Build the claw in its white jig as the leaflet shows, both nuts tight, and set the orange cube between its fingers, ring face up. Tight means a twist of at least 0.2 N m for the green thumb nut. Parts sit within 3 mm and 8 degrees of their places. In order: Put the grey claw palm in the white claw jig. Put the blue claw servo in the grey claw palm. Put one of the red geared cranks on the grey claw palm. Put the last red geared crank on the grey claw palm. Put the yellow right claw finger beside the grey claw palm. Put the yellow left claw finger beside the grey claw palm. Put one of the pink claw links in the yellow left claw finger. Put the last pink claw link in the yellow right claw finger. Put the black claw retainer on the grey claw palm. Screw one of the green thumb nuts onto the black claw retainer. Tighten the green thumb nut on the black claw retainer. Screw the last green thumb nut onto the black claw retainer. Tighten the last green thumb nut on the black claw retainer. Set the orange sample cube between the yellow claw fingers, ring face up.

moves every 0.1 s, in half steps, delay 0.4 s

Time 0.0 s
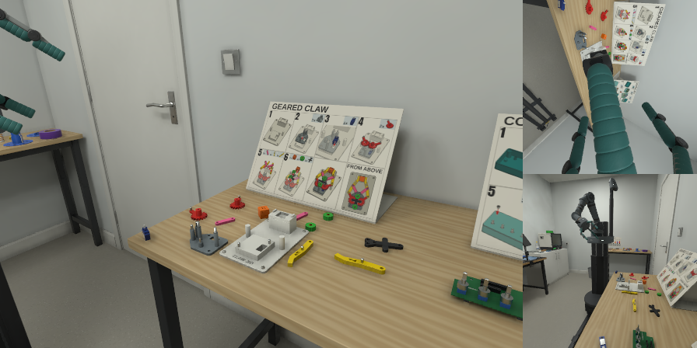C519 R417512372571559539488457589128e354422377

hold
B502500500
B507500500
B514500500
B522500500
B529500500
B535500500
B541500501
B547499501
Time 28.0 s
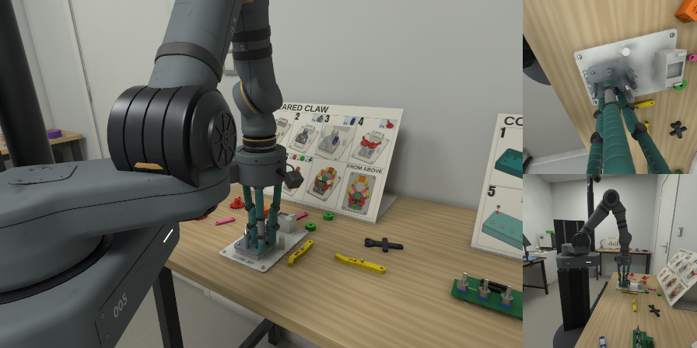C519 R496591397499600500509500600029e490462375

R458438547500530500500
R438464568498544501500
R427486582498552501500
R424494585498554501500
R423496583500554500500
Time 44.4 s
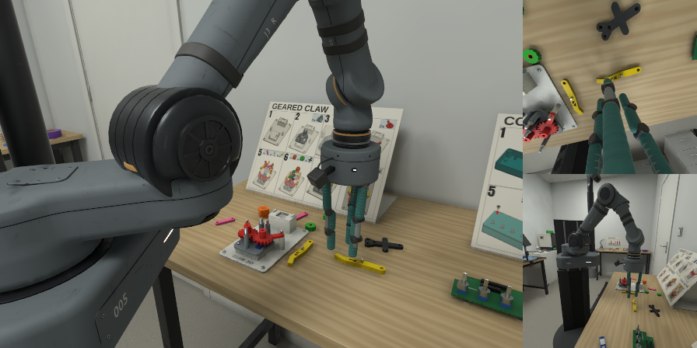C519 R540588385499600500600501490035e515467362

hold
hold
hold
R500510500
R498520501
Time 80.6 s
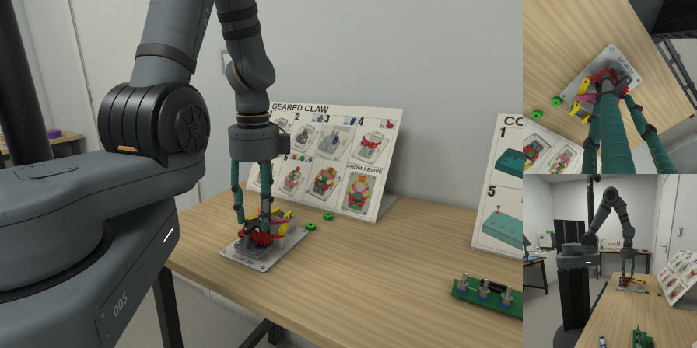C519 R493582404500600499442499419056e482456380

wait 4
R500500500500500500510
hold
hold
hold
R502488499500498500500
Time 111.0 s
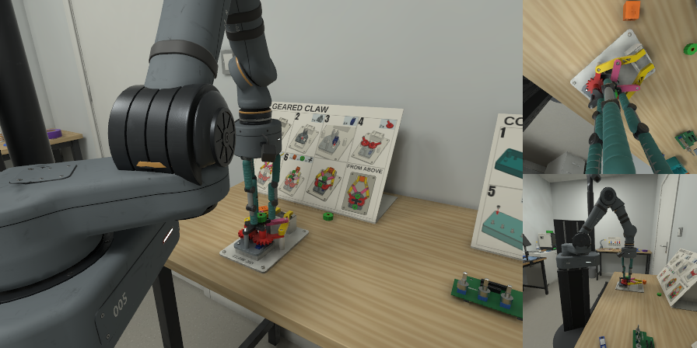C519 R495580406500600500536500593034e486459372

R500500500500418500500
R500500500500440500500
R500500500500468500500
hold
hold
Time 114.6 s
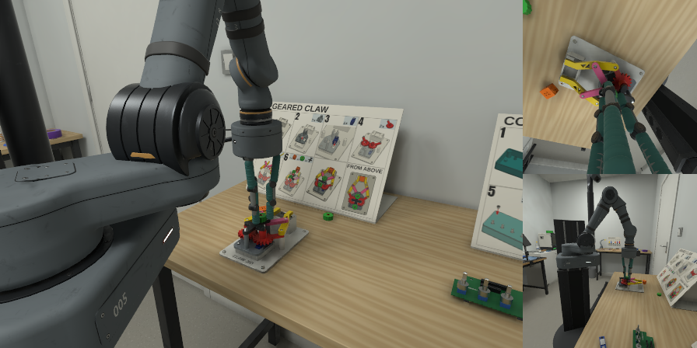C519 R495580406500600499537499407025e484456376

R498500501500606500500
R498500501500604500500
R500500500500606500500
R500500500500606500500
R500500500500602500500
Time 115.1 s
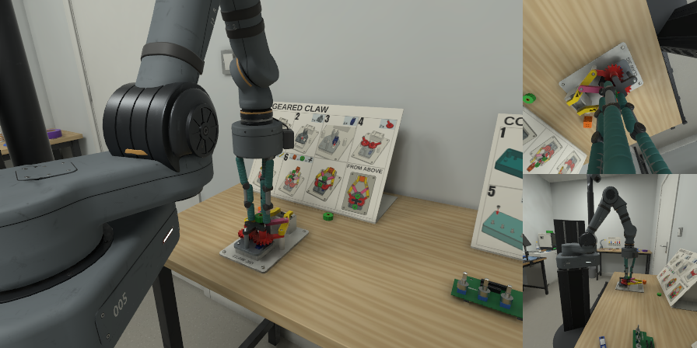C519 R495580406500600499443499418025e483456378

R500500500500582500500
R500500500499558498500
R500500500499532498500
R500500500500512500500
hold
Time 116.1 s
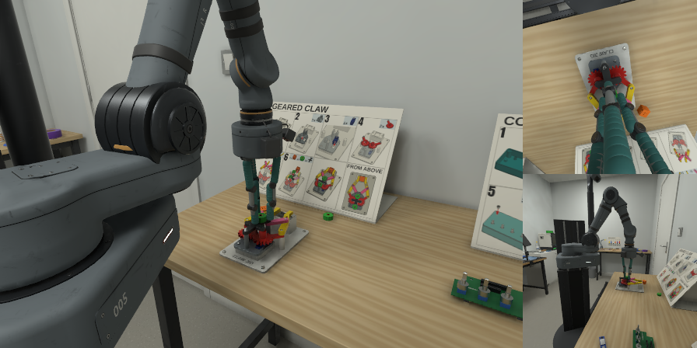C519 R495580406500600500400500510025e481455380

R500500500500424500500
R500500500500404500500
R500500500500394500500
R501500502500392500500
R500498500500390500500
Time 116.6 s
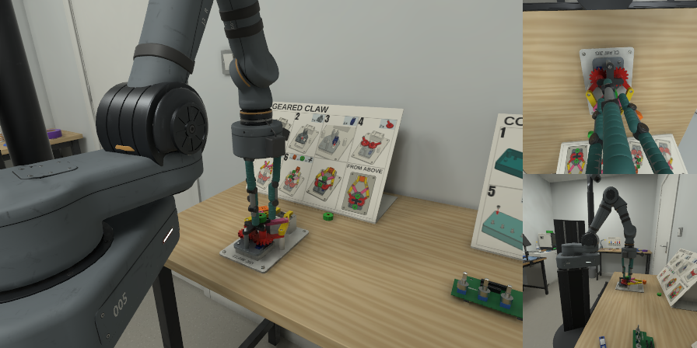C519 R495580406500600499403500476034e482455379

R500498500500392500500
R500500500501392502500
R500502500501390502500
R500500500500392500500
R500500500500392500500
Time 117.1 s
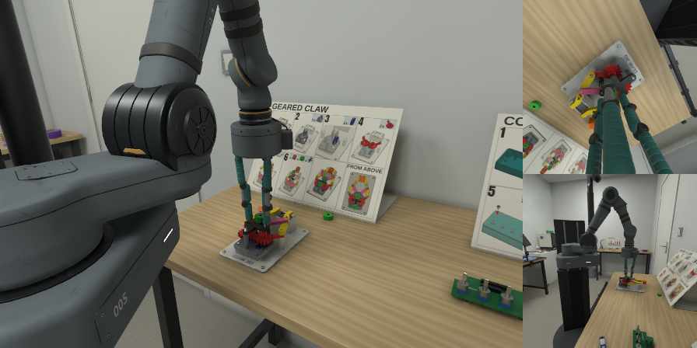C519 R495580406501600499468500405034e483456377

R498500501500392500500
R500500500500392500500
R500500500498392501500
R500500500498390501500
R500500500501390502500
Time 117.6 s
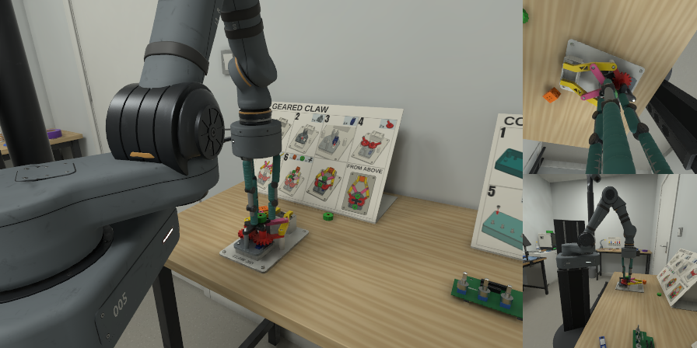C519 R495580406500600500564500423034e484457376

R500500500501392502500
R500500500500392500500
R500500500500390500500
R500500500500390500500
R500500500500390500500
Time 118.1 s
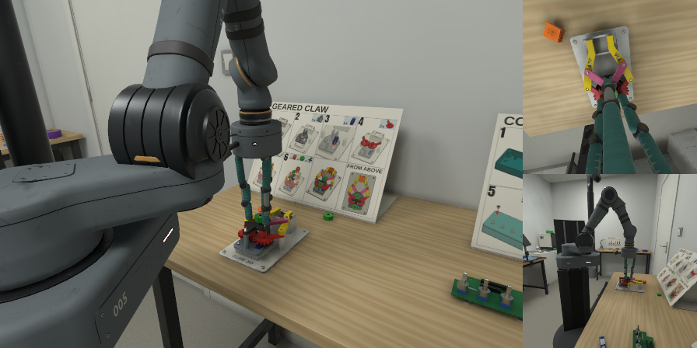C519 R495580406500600500599500513034e485457374

R500500500500390500500
R500500500500392500500
R502500499500392500500
R500500500500394500500
R500500500500412500500
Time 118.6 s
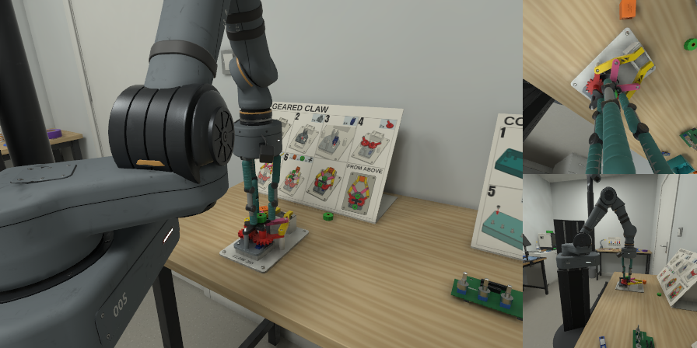C519 R495580406500600500540500592034e486458372

R500500500499438498500
R500500500500468500500
R500500500500490500500
R500500500
R500500500500500500476
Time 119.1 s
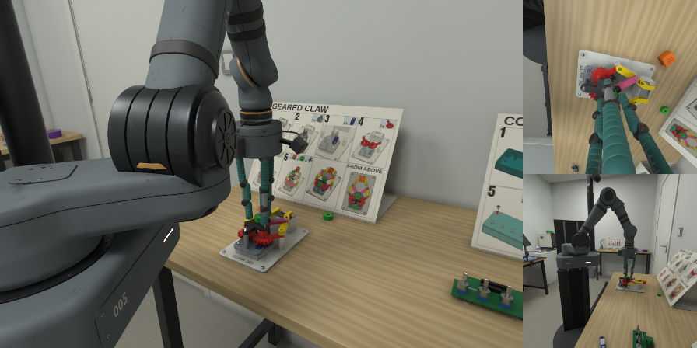C519 R495580406500600500458500591034e486459371

hold
hold
hold
hold
hold
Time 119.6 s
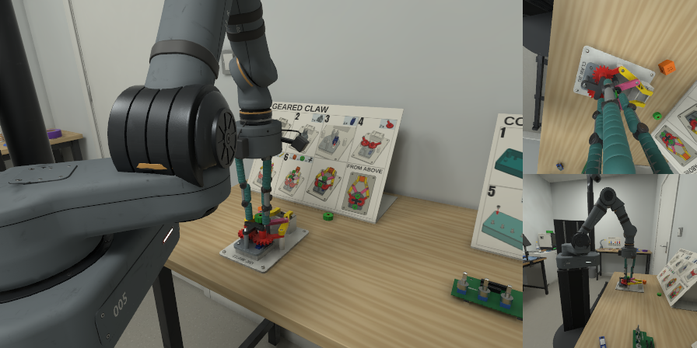C519 R495580406500600499454500589031e486459371

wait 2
R500500500500522500500
R500500500500548500500
R498500501500574500500
R498500501500592500500
R500500500500602500500
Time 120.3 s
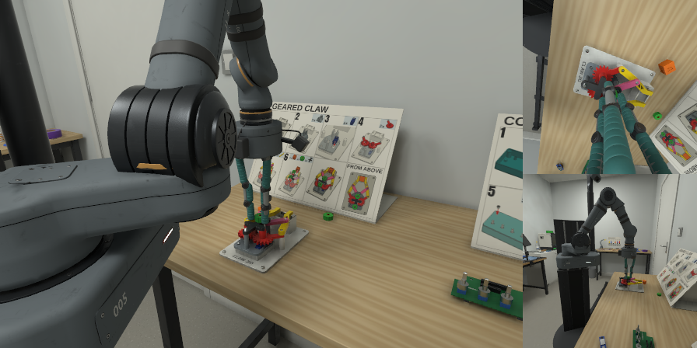C519 R495580406500600500456500590025e486459372

R500500500500606500500
R500500500500606500500
R501500502500604500500
R500500500500604500500
R500500500502606499500
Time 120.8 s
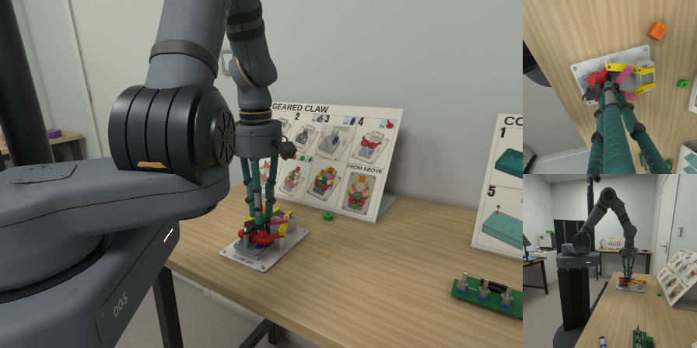C519 R495580406500600499531501595025e486458372

R500500500502604499500
R500500500500604500500
R501500502500604500500
R498500501500604500500
R500500500502604499500
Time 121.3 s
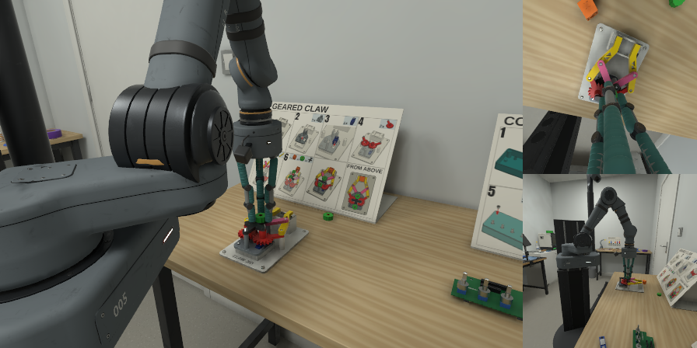C519 R495580406500600499593500537025e486458373

R500500500502600499500
R500500500500584500500
R500500500500564500500
R500500500500552500500
R500500500500550500500
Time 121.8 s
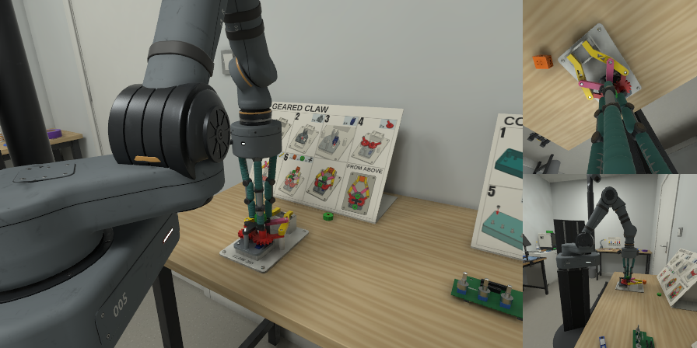C519 R495580406500600500577500436025e485457375

R500500500500550500500
R500500500500552500500
R498500501502550499500
R498500501502550499500
R500500500500550500500
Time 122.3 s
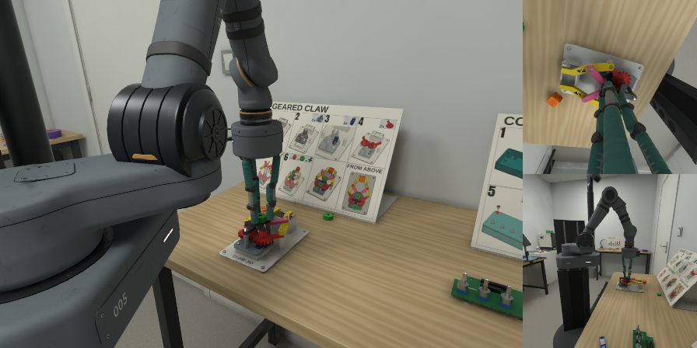C519 R495580406500600499530499405025e485457375

R500500500500550500500
R499500503500540500500
R501500502500526500500
R500500500500518500500
R500500500500516500500
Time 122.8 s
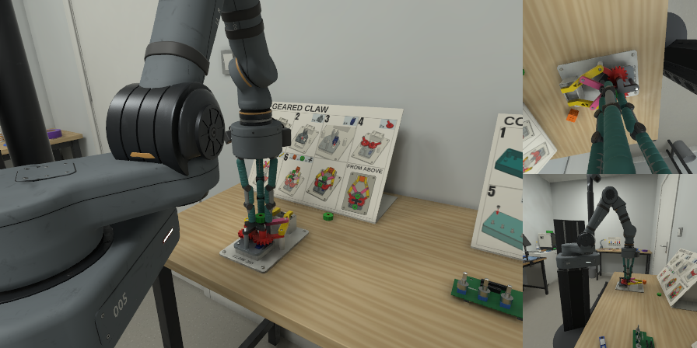C519 R495580406500600500484500401025e484456376

R500500500500518500500
R500500500500518500500
hold
hold
R500500500500500500500
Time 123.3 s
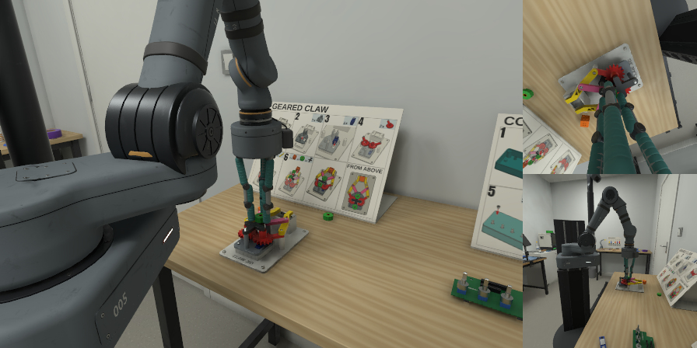C519 R495580406500600499463500407024e484456377

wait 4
R500500500500516500500
R500500500500528500500
R500500500500524500500
hold
hold
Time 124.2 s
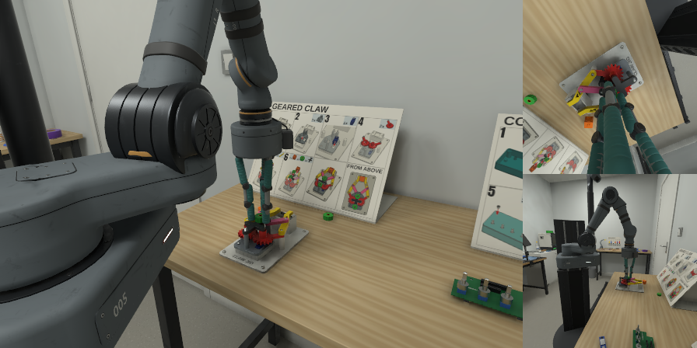C519 R495580406500600499457500410024e484456377

R500500500500502500510
hold
hold
hold
R500496500
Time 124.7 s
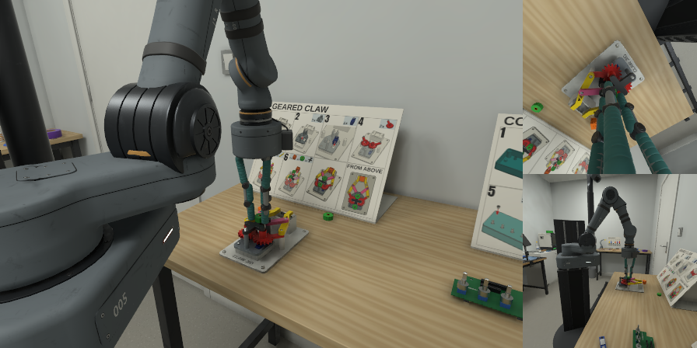C519 R495580406500600499447500415024e483456377

R503478501500498500500
R511462507500492500500
R541464529500468500500
R573478551500442500503
R589494562498428501500
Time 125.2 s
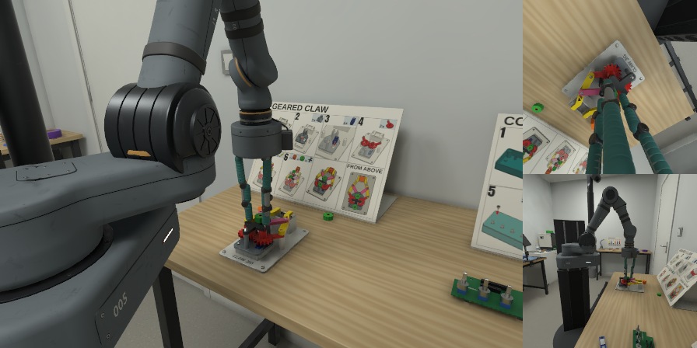C519 R495579406500600499446500416034e483455375

R592504565500426500500
R586522561500428500500
R581540558502432499500
R581556556502434499500
R575560552502440499500
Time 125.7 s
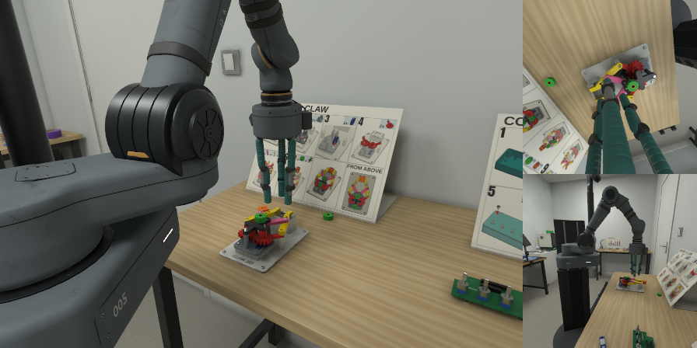C519 R510573417500600499487499401037e492461380

R563552545504450499500
R549540535503460497500
R535530525503470497500
R521520519503482497500
R509510510502492499500
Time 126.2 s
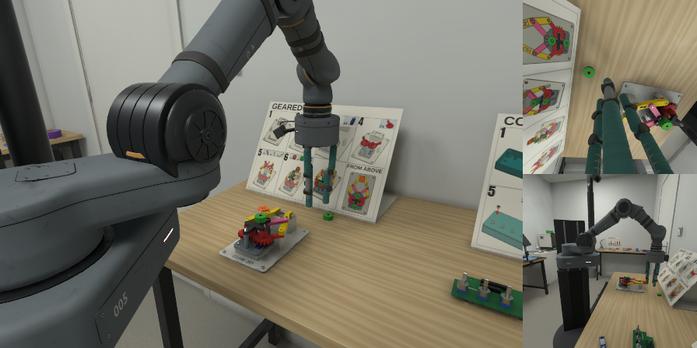C519 R531585432498600498545499411037e506481392

R503502503502496499500
hold
hold
R499508503
R499516503
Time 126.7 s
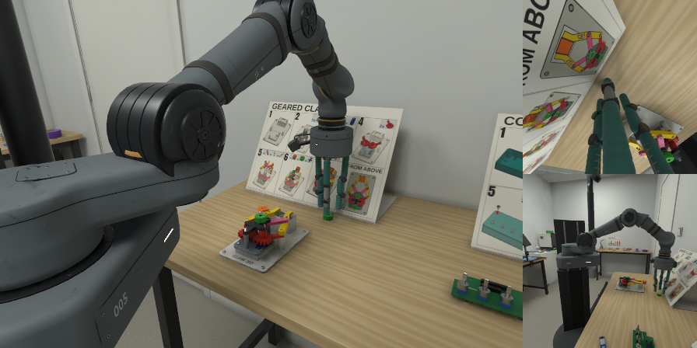C519 R538591437499600499562500421037e510487395

R499522503
R501522502
R501518502
R501512502
R500508500
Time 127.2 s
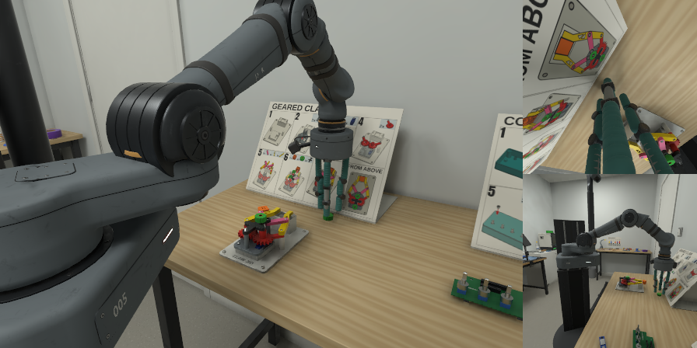C519 R538593437499600500562500422037e510489396

R499504498499498498474
R499502498
R500500500500500500500
hold
hold
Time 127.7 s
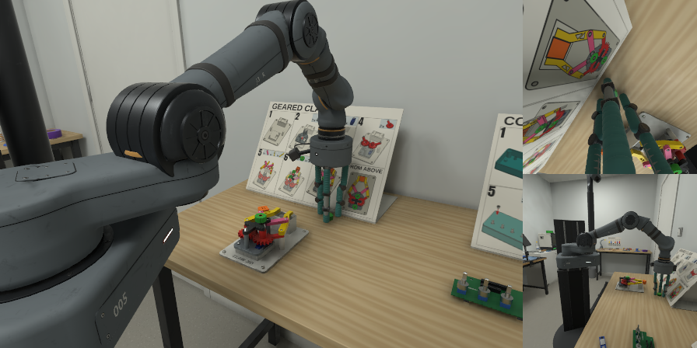C519 R538597437500600500562500422037e510491396

hold
hold
hold
R500476500
R497448499500498500500
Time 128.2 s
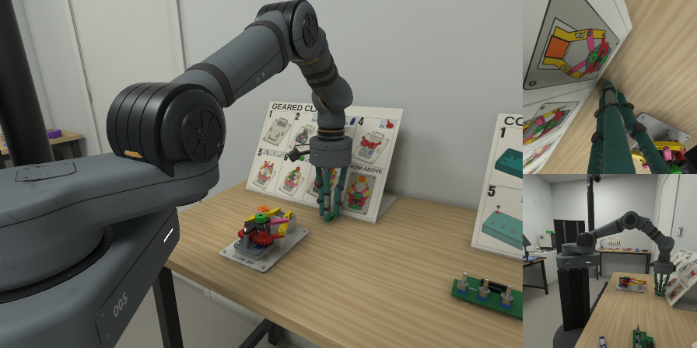C519 R538597437500600500562500422024e510491396

R489418491500484500500
R478410482498466501500
R466432471498444501500
R454464462498426501500
R449484457499418503500
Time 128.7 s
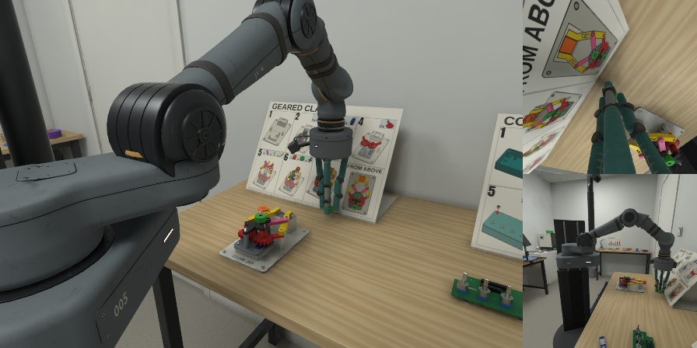C519 R537587437500600500566500425024e508484394

R446488456497414503500
R447488458498414501500
R449488459498418501500
R449490457498418501500
R449492457499416503500
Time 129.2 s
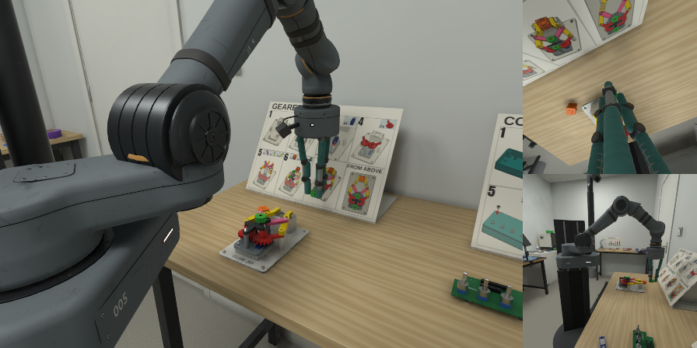C519 R525576427500600500598500482024e501470384

R449494457499416503500
R449498457498418501500
R449502459498418501500
R449504459498418501500
R449506457498418501500
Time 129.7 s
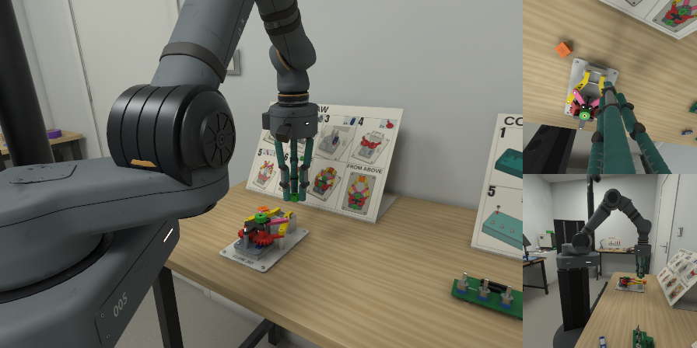C519 R513574417500600501587499550024e495463376

R449506457498416501500
R449504459498418501500
R450504461499420503500
R458506465499432503500
R466508473498446501500
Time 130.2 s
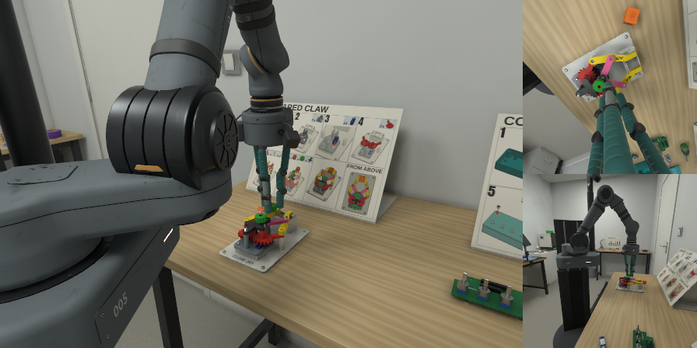C519 R498574405501600500519499598024e487457366

R478510484498464501500
R487512492498480501500
R494510495501492502500
hold
hold
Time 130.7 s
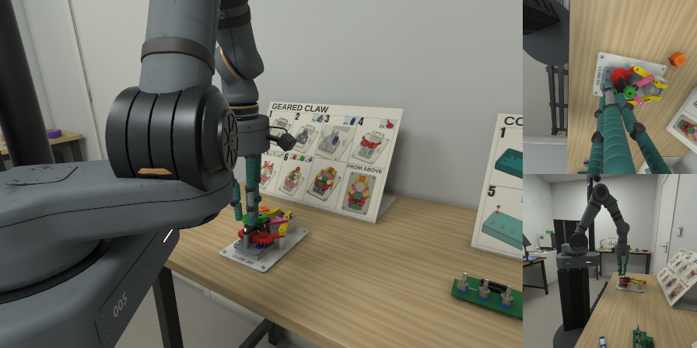C519 R488576397500600500463500593024e482455362

hold
hold
R502502499
R502504499
R500504500
R500504500
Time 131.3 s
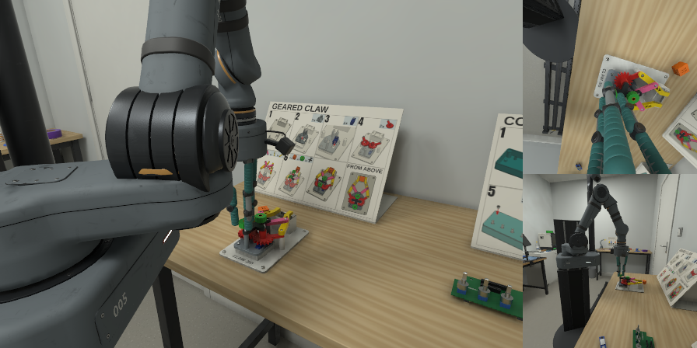C519 R487577396499600500459500591024e482455362

R499504498
R500504500
R500504500
hold
R500500500
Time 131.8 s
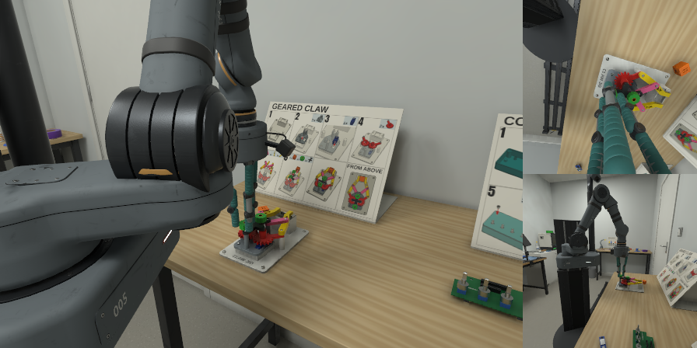C519 R487579396499600500459500591024e483456363

hold
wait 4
R500500500500520500500
R498500501500546500500
R498500501500574500500
R500502500498596501500
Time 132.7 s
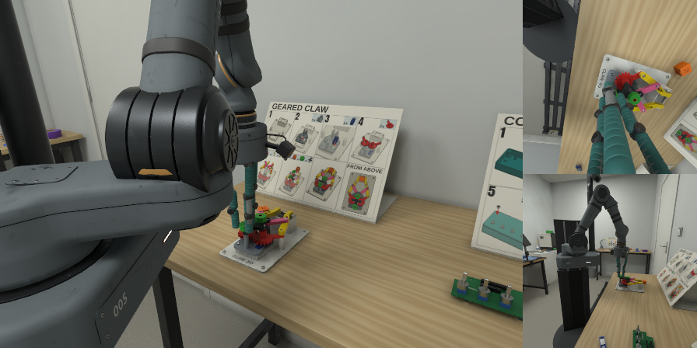C519 R487579396499600500459500591024e483456363

R500502500498604501500
R500502500500606500500
R500502500500606500500
R500502500500606500500
R500502500500606500500
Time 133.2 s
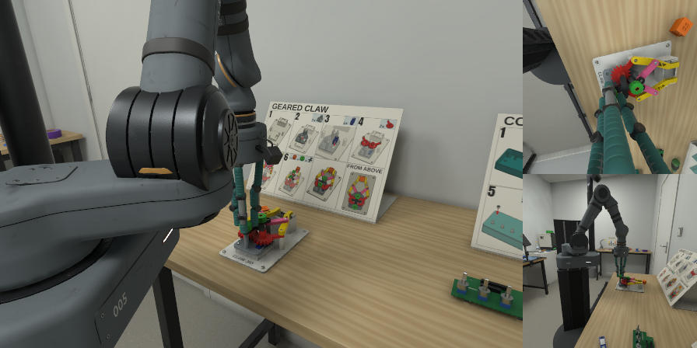C519 R487579396500600500528500596024e483456364

R500502500501606502500
R500502500501606502500
R498502501500606500500
R498502501500608500500
R500502500501606502500
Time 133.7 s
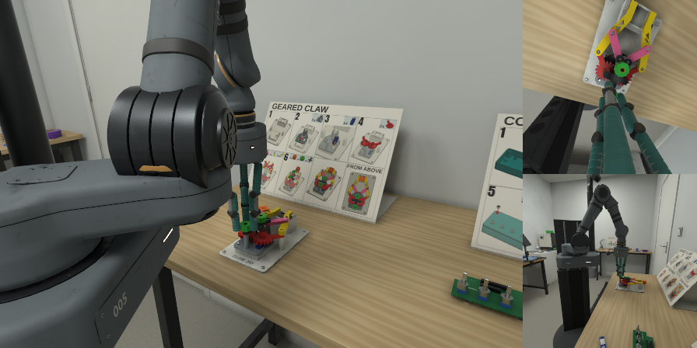C519 R487579396500600500592500538024e482455364

R500502500501606502500
R498502501500606500500
R498502501500606500500
R500502500501606502500e503502497
R500502500501606502500
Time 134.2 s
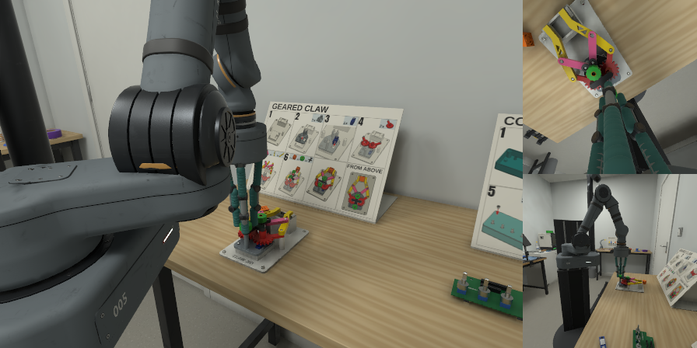C519 R487579396500600500577500436024e482455365

R498502501500608500500
R498502501500608500500
R500502500500604500500e503502497
R500502500501606502500
R500502500501606502500
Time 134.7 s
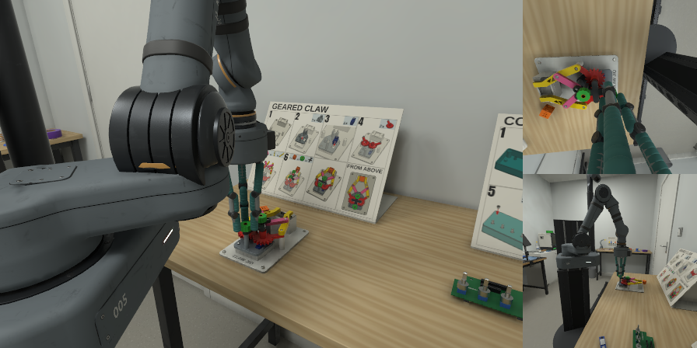C519 R487579396500600499499499400024e482455366

R498502501500606500500
R498502501499604498500
R500502500500584500500
R500502500501560502500
R500502500500532500500
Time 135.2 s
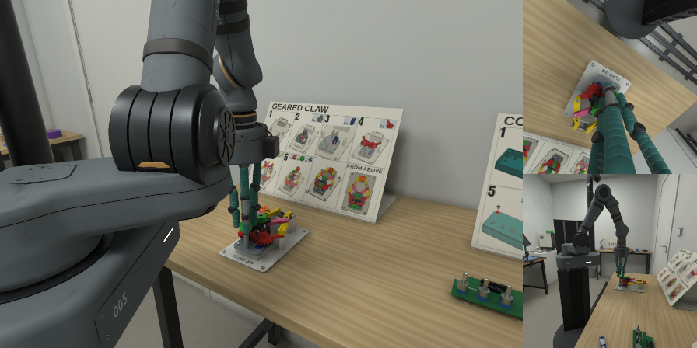C519 R487579396500600499411499455024e482454366

hold
R500502500500502500500
hold
hold
R500502500500498500510
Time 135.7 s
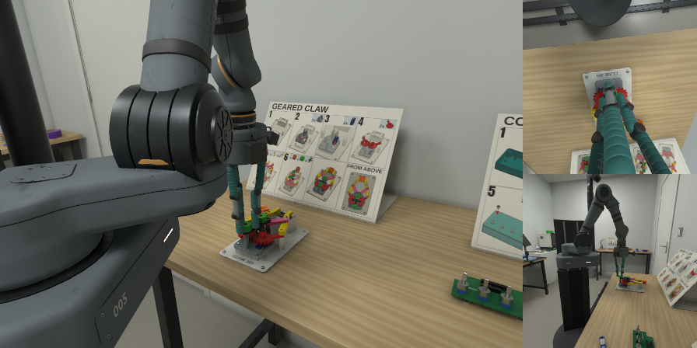C519 R487579396500600500400500500024e482454367

hold
R500500500
hold
R501500502500496500500
R500500500500478500500
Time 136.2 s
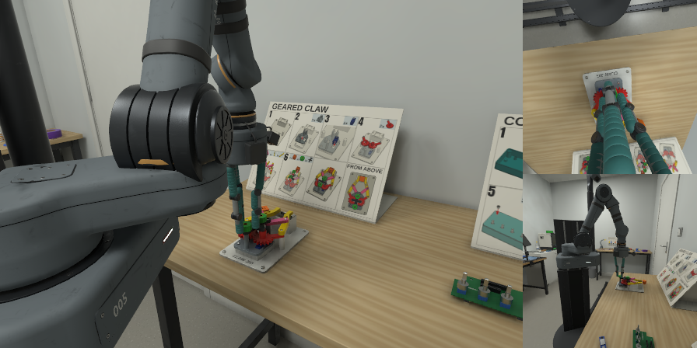C519 R487579396500600500400500501032e482454367

R500500500500454500500
R500500500500424500500
R500500500500402500500
R500500500500392500500
R500500500500392500500
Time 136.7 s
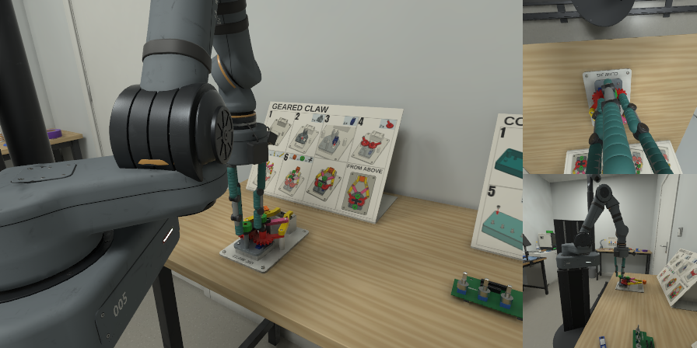C519 R487579396500600500401500483034e482454367

R500500500500392500500
R500500500500392500500
R500500500500390500500
R500500500500392500500
R500500500501392502500
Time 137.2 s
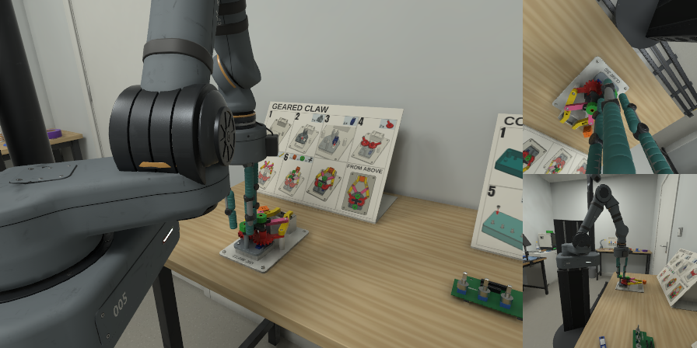C519 R487579396500600499457499410034e482455366

R500500500501392502500
R500500500500390500500
R500500500500392500500
R500500500500392500500
R500500500500392500500
